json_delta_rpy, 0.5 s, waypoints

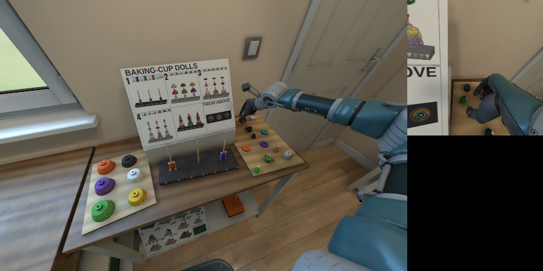R 640 -350 877, 16 34 -93, 90 -44 0, 18, tips 16 24 125, 15 69 126, 6 43 74, -10 40 66, -22 39 60. Base. Head -14 43. Camera 133 -25 1281, 71 -18 -69, -25 -97 0

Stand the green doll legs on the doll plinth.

{"arm": {"position": {"x": 34.3, "y": 13.5, "z": -42.6}, "rotation": {"roll": 0.0, "pitch": -0.4, "yaw": -0.2}, "thumb": {"thumb_x": -0.2, "thumb_y": -0.7, "thumb_z": 0.0}, "index": {"index_x": -0.2, "index_y": -0.5, "index_z": 0.0}, "middle": {"middle_x": -0.1, "middle_y": 0.2, "middle_z": 0.2}, "ring": {"ring_x": 0.0, "ring_y": 0.1, "ring_z": 0.0}, "little": {"little_x": 0.1, "little_y": 0.0, "little_z": 0.1}}}
